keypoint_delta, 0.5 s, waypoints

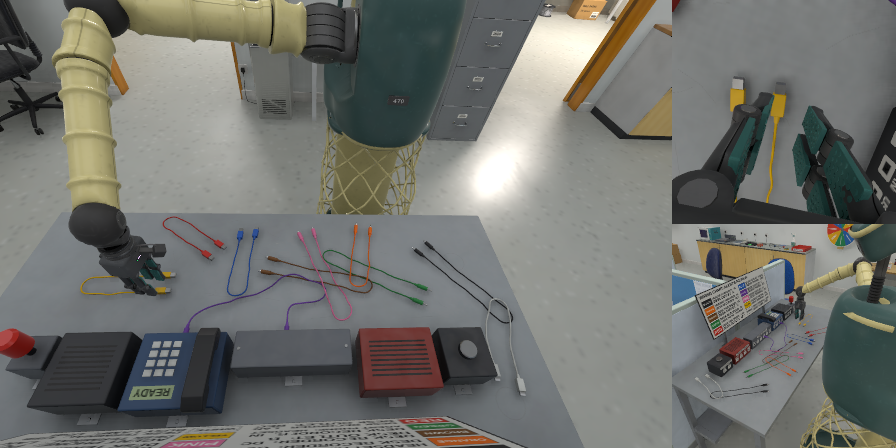R -433 706 376, 0 100 0, -10 0 -99, 31. Base. Camera 1593, 5 77 64, 100 -6 0

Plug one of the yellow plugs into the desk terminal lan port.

R488525505493499502509500501 B500500500
